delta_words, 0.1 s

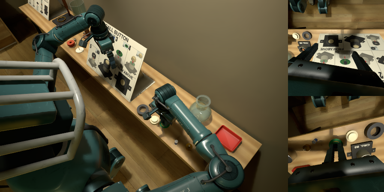R 34 747 396, 0 100 0, -69 0 72, 12. L -210 583 646, 0 100 0, -50 0 87, 110. Base. Camera 817, -6 81 59, 100 8 0

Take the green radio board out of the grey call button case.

R down 37 near 2 tipaway 0 close 4 L right 0 B500500500
